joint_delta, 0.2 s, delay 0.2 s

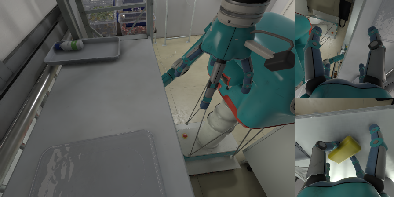R joints 38 8 -31 52 20 -74 -9, 493 -172 466, 7 -5 -100, 77 64 2, 40, tips 0 -26 123, 76 0 122, 0 27 123, -75 0 122. L joints 153 67 -112 104 -39 91 115, 361 198 1115, 0 -1 -100, 50 86 -1, 126, tips 0 73 123, 73 0 123, 0 -73 123, -73 0 123. Torso joints 311. Camera 523 410 1328, -6 -64 -77, -99 12 -2

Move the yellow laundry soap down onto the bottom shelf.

R500500500499500501500510t500494500i502500500m500506500r498500500
